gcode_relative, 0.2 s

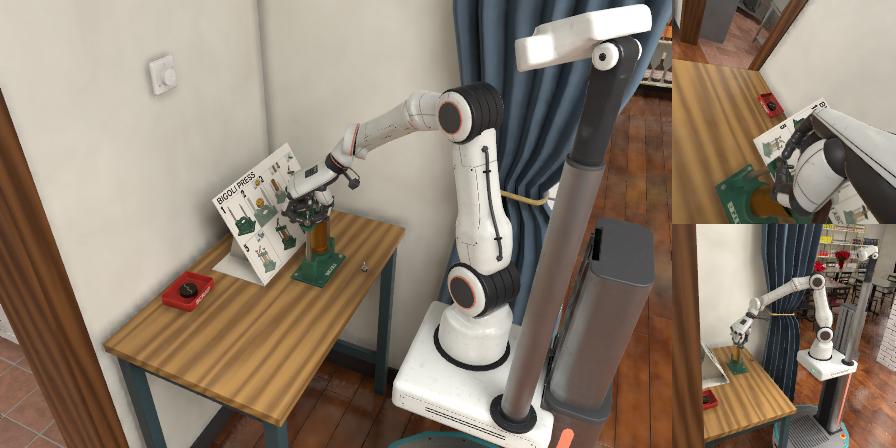R 584 -192 1054, 7 -11 -99, 88 47 1, 6, tips 25 46 155, 26 83 157, 9 64 89, -14 62 79, -31 59 72. Base. Camera -30 911 1889, 36 -75 -55, -90 -43 0

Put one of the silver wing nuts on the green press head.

G91 G1 X0.4 Y0.7 Z2.5 A0.0 B0.1 C0.2 S10.0
M100 (thumb) -0.3 -4.1 0.1
M100 (index) -0.7 5.4 0.0
M100 (middle) 0.0 -0.5 1.5
M100 (ring) 0.1 -0.6 1.1
